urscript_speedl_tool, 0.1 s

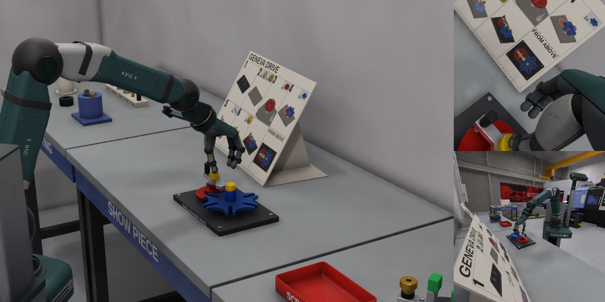R -19 666 1733, 3 100 2, 81 -3 59, 35, tips 15 22 124, 23 72 125, 7 71 125. Base. Camera 762, 0 34 94, 100 1 0

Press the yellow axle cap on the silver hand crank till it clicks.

speedl(in_tool([0.002, 0.006, -0.012, 0.00, 0.00, 0.00]), a=5)
rq_move(142)
set_thumb([0.003, -0.070, -0.004])
set_index([-0.005, 0.056, 0.000])
set_middle([0.000, 0.062, 0.000])
set_base([0.000, 0.000, 0.00])
